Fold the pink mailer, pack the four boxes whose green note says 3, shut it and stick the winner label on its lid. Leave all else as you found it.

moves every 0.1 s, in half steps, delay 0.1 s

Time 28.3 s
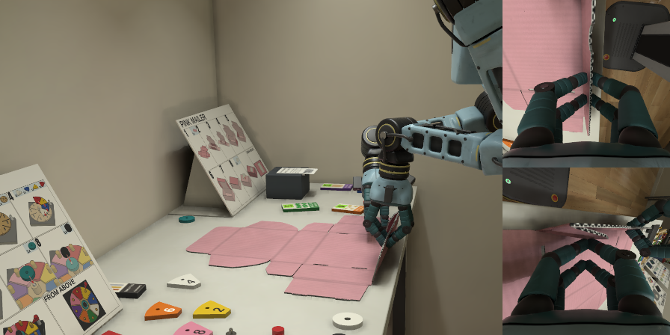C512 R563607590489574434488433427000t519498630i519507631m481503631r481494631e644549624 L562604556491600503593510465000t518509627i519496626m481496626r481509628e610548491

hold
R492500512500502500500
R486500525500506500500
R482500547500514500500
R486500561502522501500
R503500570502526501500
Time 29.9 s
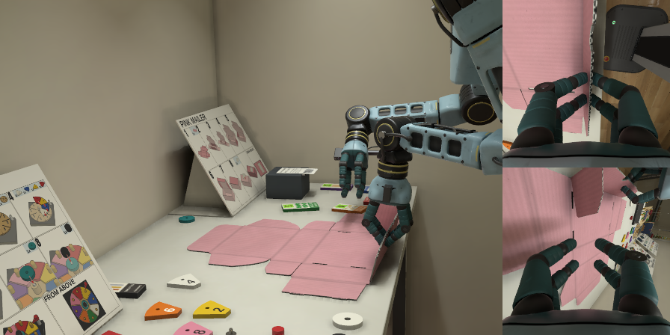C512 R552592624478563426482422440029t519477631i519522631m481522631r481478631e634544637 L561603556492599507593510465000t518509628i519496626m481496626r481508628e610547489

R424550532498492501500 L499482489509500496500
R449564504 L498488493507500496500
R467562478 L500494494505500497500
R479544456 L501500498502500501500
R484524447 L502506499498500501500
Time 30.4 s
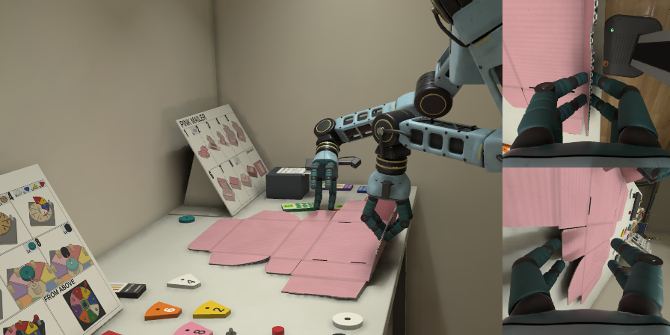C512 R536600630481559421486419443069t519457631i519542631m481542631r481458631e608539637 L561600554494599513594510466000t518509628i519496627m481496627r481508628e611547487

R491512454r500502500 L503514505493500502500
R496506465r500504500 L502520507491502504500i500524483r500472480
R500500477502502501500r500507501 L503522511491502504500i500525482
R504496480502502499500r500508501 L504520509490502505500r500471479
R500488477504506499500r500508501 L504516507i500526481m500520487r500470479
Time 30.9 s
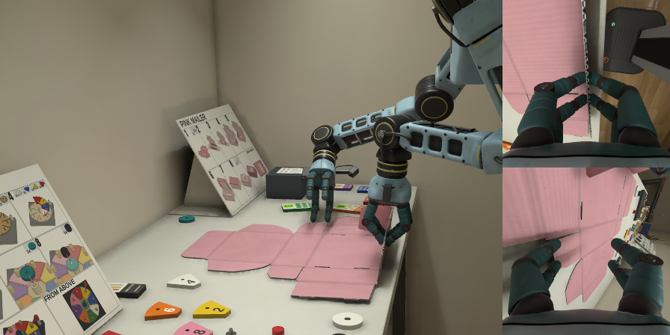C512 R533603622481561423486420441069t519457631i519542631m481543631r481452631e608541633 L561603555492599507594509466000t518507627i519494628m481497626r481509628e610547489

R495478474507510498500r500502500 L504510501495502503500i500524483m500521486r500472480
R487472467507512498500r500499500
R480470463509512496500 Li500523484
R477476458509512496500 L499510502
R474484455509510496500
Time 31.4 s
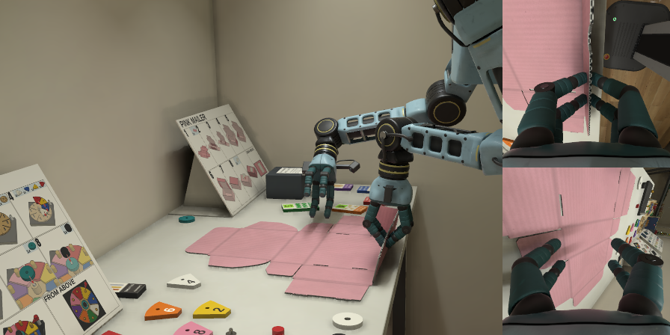C512 R532599616477565428480424438069t519457631i519542631m481543631r481458631e614544632 L561604555490599503593510465000t518508627i519496627m481496627r481509627e610548491

R477494452509508496500
R477500450509504496500
R481510451509502496500
R482518453509500496500
R483526458509500496500
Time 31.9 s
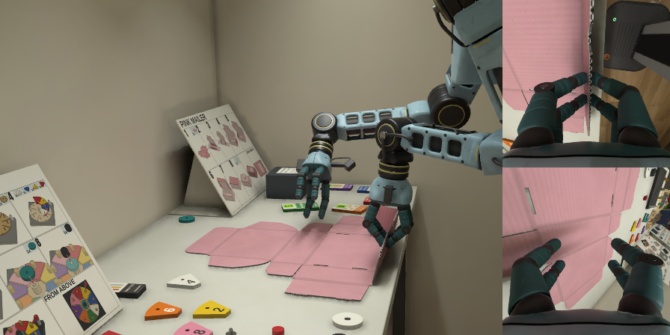C512 R527598606475571434475430433069t519457631i519542631m481543631r481458631e614546628 L561604555490599503593510465000t518508627i519496626m481496626r481509627e610548491

R485532464509500496500
R489530472509500498500
R493524481507500498500
R497514489504500499500
hold
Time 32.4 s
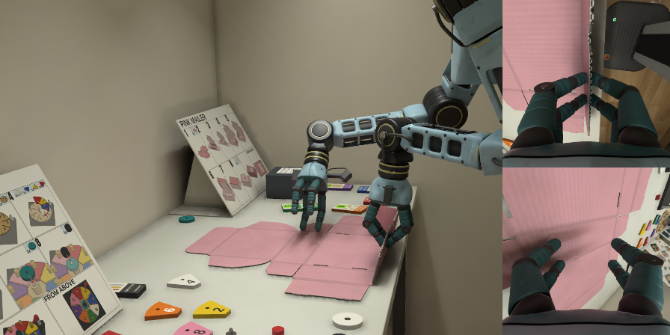C512 R524604598477576439473435429069t519457631i519542631m481543631r481458631e611547624 L561604555490599503593510465000t518508627i519496626m481496626r481509627e610548491

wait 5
R499500502
hold
hold
hold
R503496503506500493500t500502500i500496500m500496500r500503500
R506490508512498487500t500508499i500487499m500487499r500512499
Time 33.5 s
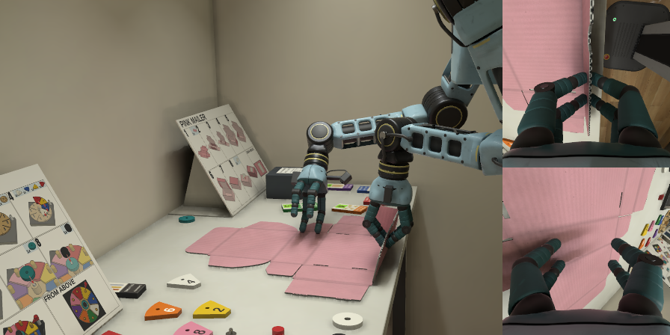C512 R524605598477577440473436428069t519457631i519542631m481543631r481458631e611547624 L561604555490599503593510465000t518508627i519496626m481496626r481509627e610548491

R507484512521498479500t500504500i500495500m500495500r500504500
R510482515525496472500t500505500i500495500m500495500r500505500
R511484520528496467500t500505500i500497500m500497500r500503500
R509488526529494465500i500492499m500492499r500508499
R509494532530494463500t500504500i500496500m500496500r500504500
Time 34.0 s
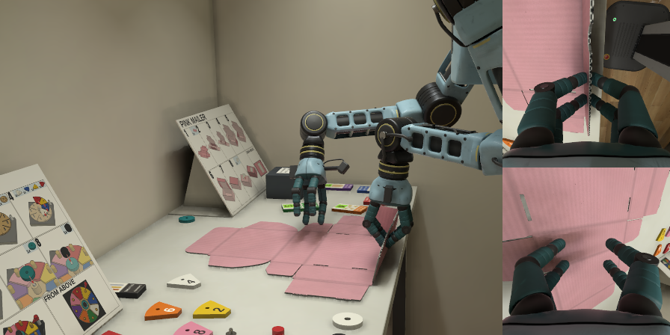C512 R526602601491587451465452420053t519465631i519534631m481534631r481465631e607544626 L561604555490599503593510465000t518508627i519496626m481496626r481509627e610548491

R508498536530492463500t500510500i500495500m500495500r500505500
R510506538530490463500t500505500i500496500m500496500r500505500
R509512540529488465500t500509500i500490500m500490500r500510500
R509514540528488467500t500505499i500492499m500492499r500508499
R509512540528488469500t500513497i500482495m500482495r500518495
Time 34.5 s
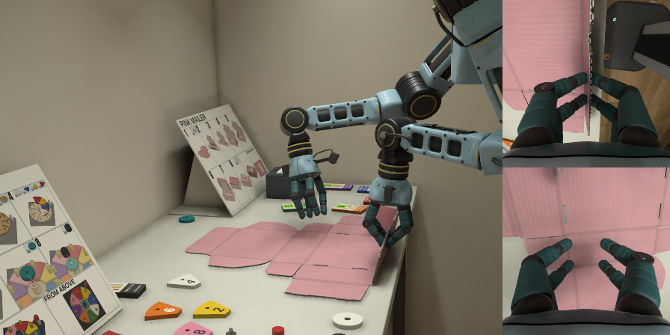C512 R529603609518594472461480410035t519474631i519526631m481526631r481474631e594537625 L561604555490599503593510465000t518508627i519496626m481496626r481509627e610548491

R508508531521490477500t500505500i500496500m500496500r500505500
R505504520515494486500t500503501i500499501m500498501r500502501
Rt500501501i500501502m500500502r500500502
Rt500503500i500498501r500502501
Rt500501500i500499500m500499500r500501500
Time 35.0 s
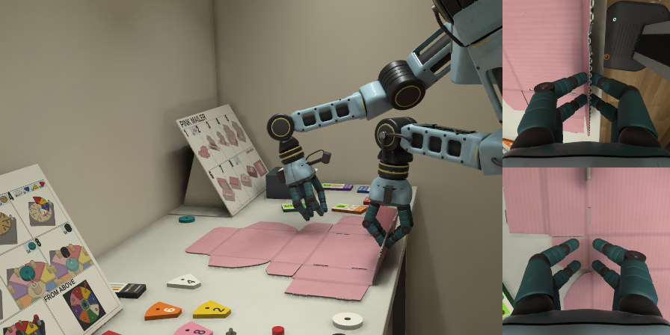C512 R530605615535593487465500406018t519483631i519517630m481516630r481484631e584531621 L561604555491599503593510465000t518508627i519496626m481496626r481509627e610548491

R500500500t500508497i500489496m500489496r500512495
Rt500503501i500497501m500497501r500504501 Lr500471479
Rt500503501i500498501m500498501r500502501
Rt500501501i500500502m500500502r500500502
Rt500504501i500497501m500497501r500503501
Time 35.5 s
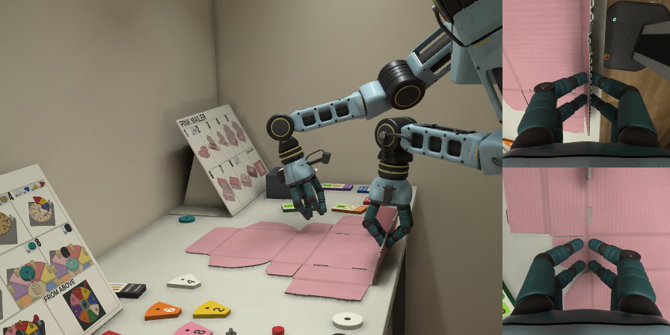C512 R530605615535593487466500406006t519489631i519511630m481511630r481490630e584531621 L561604555491599503593510465000t518508627i519496626m481496626r481509627e610548491

Rt500504500i500496500m500496500r500504500
Rt500505500i500495500m500495500r500505500
Rt500504500i500495500m500495500
Rt500510495i500486493m500486493r500514493
Rt500519489i500472483m500472483r500528482
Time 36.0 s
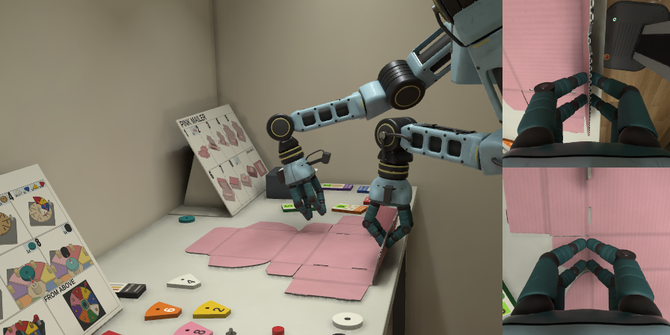C512 R530605615535593487466500406000t519494632i519507632m481507632r481494632e584531621 L561604555491599503593510465000t518508627i519496626m481496626r481509627e610548491

Rt500525483i500464472m500464472r500537472
Ri500465473m500465473r500536473
R500500500501500502500t500523485r500535473
R504498499504500509500
R511494497507500519500 Lt500489495i500521486m500518489r500473482
R518492495511500528500t500523485 Lt500492496i500517489m500514492r500477485
R524490495513500535500 Lt500494498i500512493m500509495r500483490
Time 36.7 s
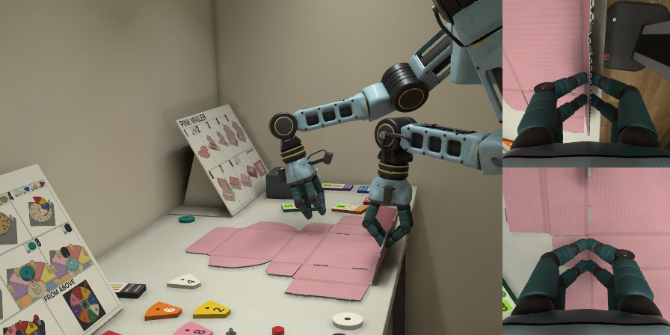C512 R530604615530595489466500406000t519496630i519506631m481505631r481496630e588534624 L561604555491600503593510465000t518508627i519496626m481496626r481509627e610548491

R525492493514500537500 Lt500498499i500504498m500503498r500494497
R526492491514500539500 L502508501t500501500i500499500m500499500r500501500
R524494490514500539500 L502502501t500503500i500497500m500497500r500503500
R526496491514500539500 L500488500t500507501i500491502m500491502r500506501
R526496491514500539500 L495454494505500497500t500511502i500485503m500485503r500511502
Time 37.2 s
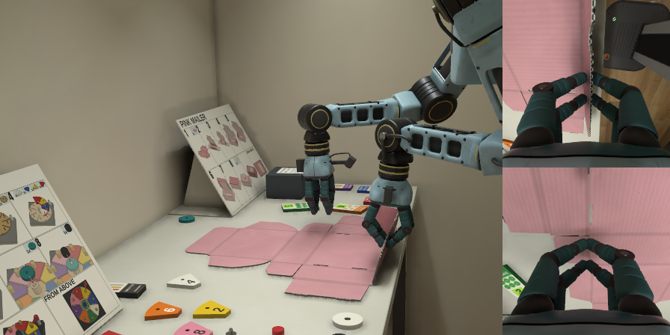C512 R535602614502600500465500406000t519496630i519506631m481505631r481496630e608542632 L562604556491600503593510465001t518511628i519494627m481494626r481511628e610548491

R528498489514500539500 L489426486508500494500t500511502i500486503m500486503r500511502
R529500488515500540500 L469428472517498484500t500507502i500489503m500489503r500509502
R527502487515500540500 L443450460525498478500m500493502
R524504488515500540500 L424474453531498472500t500502501i500496501r500502501
R522506488514500539500 L414486452533498472500t500504501i500495501m500494501r500504501
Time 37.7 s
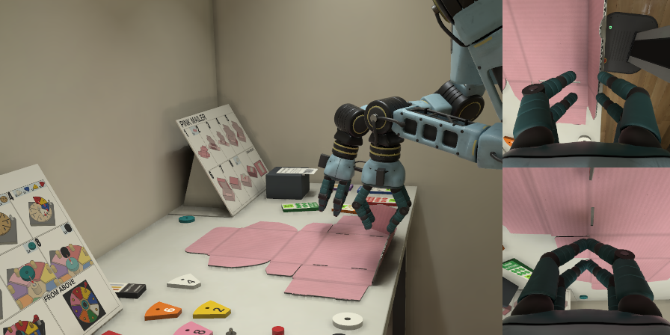C512 R540602612473596511465500406000t519496630i519506631m481505631r481496630e625544636 L557593552498599512594506466030t518523630i519478630m481478630r481524630e609548490

R520506489511498534500 L412492451536498471500t500504500i500495500
R517504490509498528500 L412492451536498471500t500503500
R510500493506500516500 L415492450536498471500i500498500e421522506
R506500495504500507500 L414492452536498471500e407520483
L416500459537496473500e400514465
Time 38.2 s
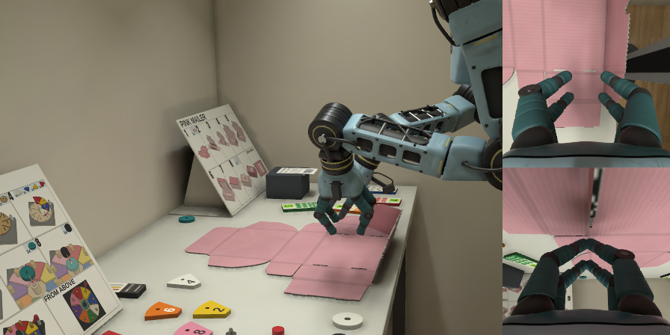C512 R543602611451585518466500406000t519496630i519506631m481505631r481496630e637544636 L538590542520591537594493467039t518528631i519472631m481472631r481527631e597552492

R501500498 L416510467537496473500e398508456
L422524481537494473500e402500459
L427538493537492473500e403494469
L429550500535490473500e407490491
R502500501 L429556506535488473500
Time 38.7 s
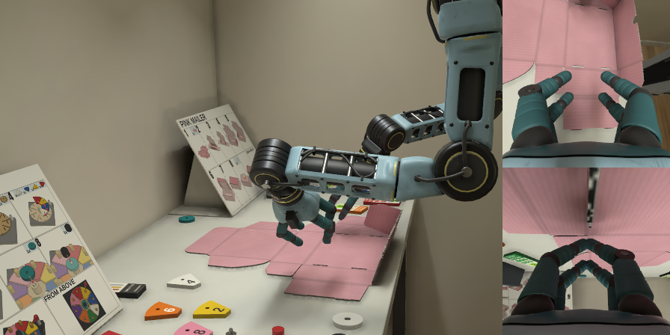C512 R543602610450585518466500406000t519496630i519506631m481505631r481496630e637544636 L521593537537570561592481466040t518528631i519472631m481472631r481528631e575554485

L436558519534490475500
L448556537531490478500
L478546569521492485500
L508534594511496491500
L530524605503498497500
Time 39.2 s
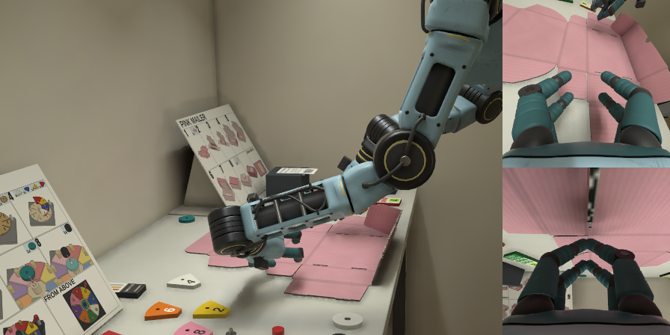C512 R543603610450585518466500406000t519496630i519506631m481505631r481496630e637544636 L507605543543544579590472467040t518528631i519472631m481472631r481528631e553549491

L537514596
L531508572
L522504546
hold
L506500508
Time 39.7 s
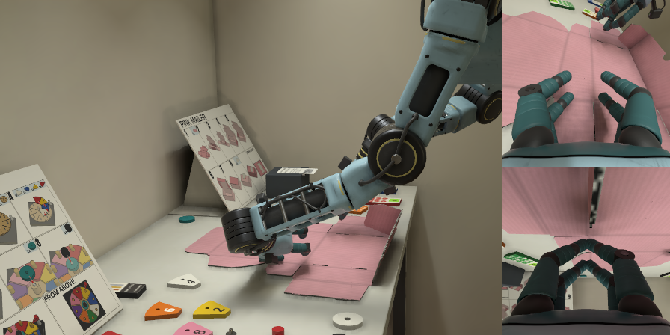C512 R543603611450585518466500406000t519496630i519506631m481505631r481496630e637544636 L513608561543542580590471467040t518528631i519472631m481472631r481528631e555549500

hold
Lt500495500i500505500m500506500r500494500
hold
Lt500495500i500505500m500506500r500494500
Lt500495500i500505500m500506500r500494500
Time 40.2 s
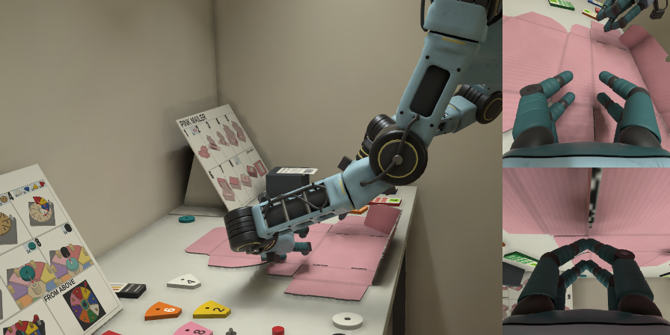C512 R543603610450585518466500406000t519496630i519506631m481505631r481496630e637544636 L513608562543542580590471467033t518524631i519475631m481476631r481524631e556550501

Lt500495500i500505500m500506500r500494500
Lt500495500i500505500m500506500r500494500
Lt500495500i500505500m500506500r500494500
Lt500495500i500505500m500506500r500494500
Lt500495500i500505500m500506500r500494500
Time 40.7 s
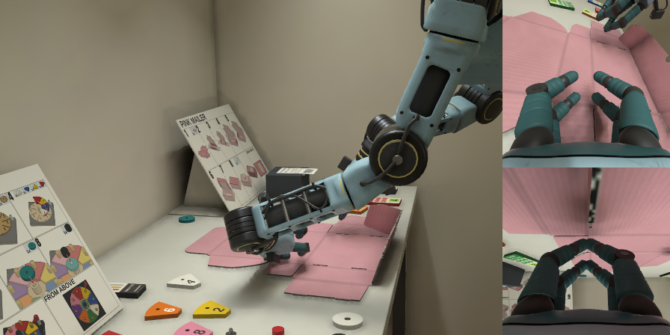C512 R543603610450585518466500406000t519496630i519506631m481505631r481496630e637544636 L513608562543542580590471467019t518517631i519482631m481484631r481516631e556550501

Lt500495500i500505500m500506500r500494500
Lt500495500i500505500m500506500r500494500
Lt500495500i500505500m500506500r500494500
Lt500495500i500505500m500505500
Lt500495500i500505500
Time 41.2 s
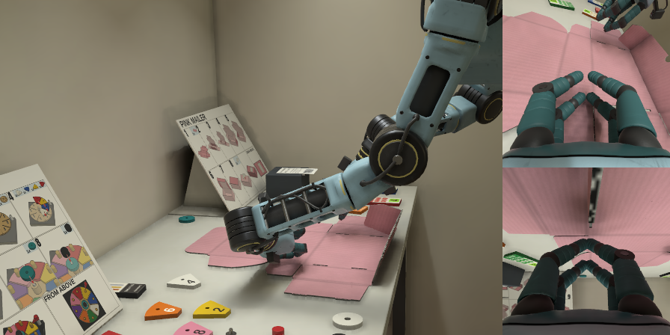C512 R543603610450585518466500406000t519496630i519506631m481505631r481496630e637544636 L513608562543542580590471467004t518509631i519489631m481493632r481507632e556550501

Li500505500m500503499
Lt500497499i500505498m500507497r500493497
Lt500490495i500516492m500518491r500482491
Lt500483490i500526484m500528483r500472483
Lt500476484i500535474m500537471r500463471
Lr500463471
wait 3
L502498499
R502498499
hold
hold
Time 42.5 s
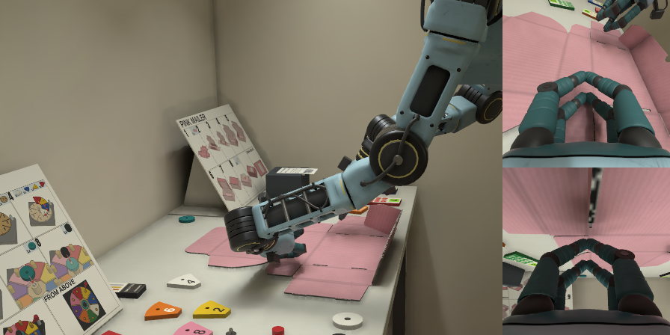C512 R543602610450585518466500406000t519496630i519506631m481505631r481496630e637544636 L513608562543542580590471467000t518503630i519494631m481495631r481505631e556550501

hold
R501496504492498498500t500521487i500468477m500468477r500532477 L509490492494500507500t500480487i500532477m500533475r500467475
R499490512485496496500t500510494i500481489m500482489r500518489 L517480486486502511500t500490494i500519489m500519488r500481488
R496482522473492492500t500494500i500501498m500502498r500497498 L530466477476504518500t500507500i500498498m500497497r500503497
R494478527465488490500t500492501i500506500m500507500r500492500 L538456471470504523500t500508501i500495500m500493499r500507499
R493474531460486488500t500488501i500512501m500512501r500488501 L544448469467504528500t500513501i500487501m500487500r500513500
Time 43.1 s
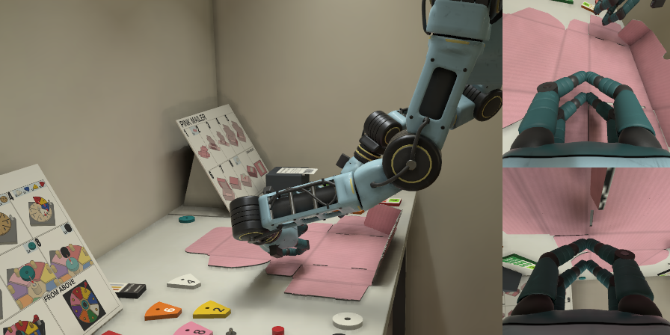C512 R543601612452587511468494406000t519494630i519506630m481506630r481495630e638542640 L515605560541551576591474468000t518506630i519494630m481494631r481506631e562552498

R492472533458486488500t500493501i500509501m500508501r500492501 L544446469465504527500t500507501i500492501m500492501r500508501
R492472533456486487500t500491501i500510501m500510501r500490501 L546446470465504527500t500510501i500489501m500489501r500511501
R493472531456486487500t500495500i500506500m500506500 L549450468463504527500t500506500m500493500r500506500
R491472531456486487500t500492500i500508500m500508500r500492500 L558458473463506527500t500507500i500493500m500493500r500507500
R490472528456486487500t500496500i500505500m500505500r500495500 L566466482463506527500
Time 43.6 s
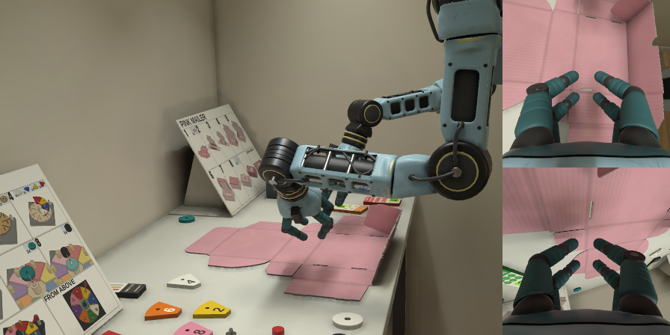C512 R541596618461590479475468409022t519481631i519519631m481519631r481481631e636533649 L525595553529577558595486472024t518520631i519480631m481480631r481520631e578554489

R489472530456486487500t500493500i500507500m500507500r500493500 L578476491463506527500
R489472530456486487500i500506500 L587484501463504527500t500502500i500497500m500497500r500503500
R489474530455484489500t500491500i500510500m500509500r500491500 L596492507465504527500m500497500
R489476530457484492500t500495500i500505500m500505500r500495500 L599494510465504527500i500498500r500502500
R487486536456486493500t500486500i500514500m500515500r500485500 L600496513463506527500
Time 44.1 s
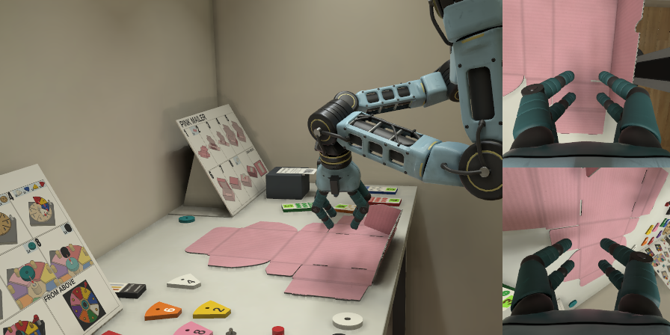C512 R539590625474580446480441422041t519471631i519528631m481528631r481472631e629531652 L541590551512594532596498471034t518525631i519475631m481475631r481525631e590553482

R486494540459488498500m500512500 L600498513466504525500
R487502536466490501500 L592516512468504524500
R490506526478494504500 L579538508473504521500t500495500i500505500m500505500r500495500
R494504513489496503500 L548560506482502513500
L518570503t500495500i500505500m500506500r500495500
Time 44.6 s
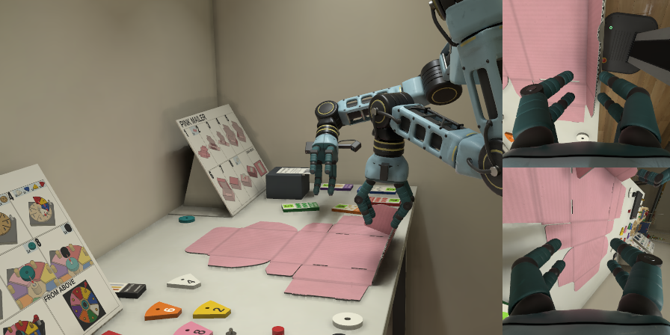C512 R537589632481562423485421440068t519458631i519542631m481541631r481458631e616532648 L561592554493600507594509467033t518524631i519475631m481475631r481525631e597551482

R501500498 L499560502498500501500t500495500i500505500m500505500r500495500
L492540500t500495500i500505500m500505500r500495500
L494520500i500504500m500504500r500495500
Lt500495499i500508498m500508498r500493498
Lt500499500i500501500m500501500r500499500
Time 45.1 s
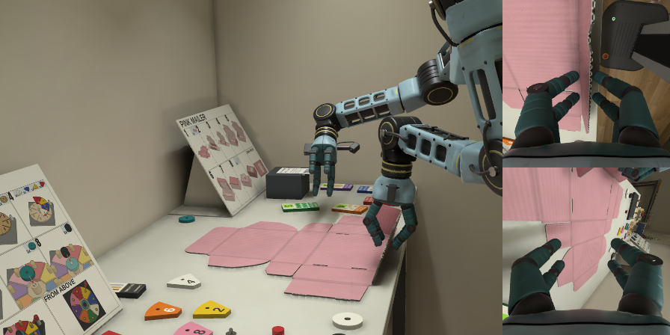C512 R536589633482560422486420441069t519457631i519542631m481542631r481457631e614532648 L563604555490600502594510466017t518516631i519483631m481483631r481517631e597551482

Lt500495498i500508497m500508497r500493497
Lt500496501i500503501m500503501r500497501
Lt500497501
Lt500500501i500499501m500499501r500500501
Lt500492496i500512495m500512495r500489495
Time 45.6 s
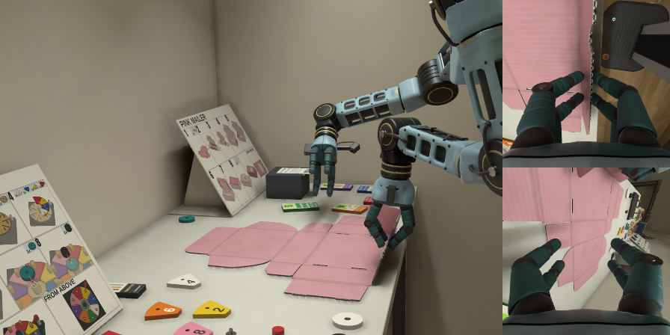C512 R536589633481560422486420441069t519457631i519542631m481542631r481457631e614532648 L563604555491600503594510466006t518511631i519489630m481489630r481511630e597551482

Lt500495500i500504500m500504500r500496500
Lt500499501i500500501r500500501
Lt500494497i500509496m500509496r500490496
Lt500484490i500524485m500523485r500476485
Lt500478485i500533476m500533476r500467476
